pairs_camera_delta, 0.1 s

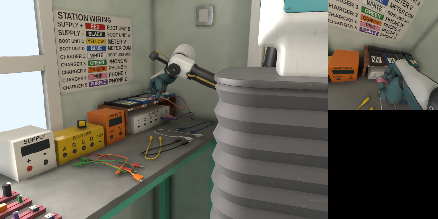R -48 -35 1072, -30 94 19, -42 -31 85, 2, tips 18 34 106, 18 57 108, 6 45 63, -10 42 57, -22 42 52. Base. Camera 361, 0 -97 -23

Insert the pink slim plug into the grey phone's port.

position x=+29 y=-44 z=+29 rotation rx=+0.2 ry=+14.1 rz=+2.8 grip=-2 thumb thumb_x=+1 thumb_y=+7 thumb_z=-4 index index_x=+2 index_y=-8 index_z=-5 middle middle_x=+0 middle_y=+0 middle_z=+0 ring ring_x=+0 ring_y=+0 ring_z=+0 little little_x=+0 little_y=+0 little_z=+0 | base forward=+0 left=+0 turn_left=+0.0
